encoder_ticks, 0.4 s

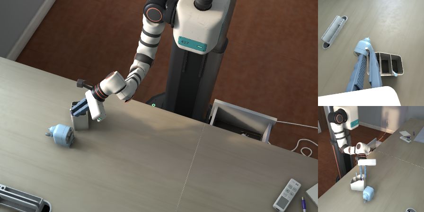R joints 9 5 106 -35 -83 -132, 466 -360 145, 45 -62 -64, -80 -60 1, 16. Torso joints 745. Camera 1308 163 1689, -53 -12 -84, -32 94 7
2148,2102,3258,1653,1107,545,16,745

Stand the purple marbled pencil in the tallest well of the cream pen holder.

2162,2054,3345,1615,1037,472,53,745
